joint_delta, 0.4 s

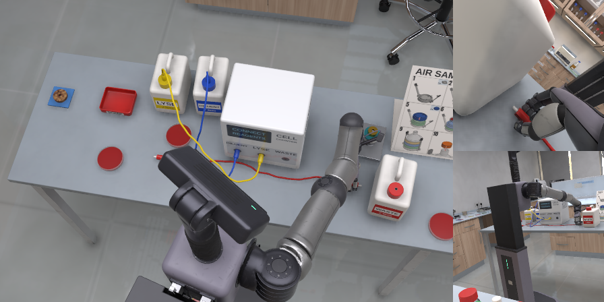R joints 76 13 63 23 102 108 0, 507 -244 864, -6 -19 -98, -97 -21 10, 20, tips 13 23 104, 18 56 105, 3 56 106, -10 56 102. Torso joints 846. Base. Camera -214 -244 2538, 36 22 -91, 41 -91 -6

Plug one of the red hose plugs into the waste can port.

R498503500505500497502491t500505500i500496500m500494499r500496500 B500500500
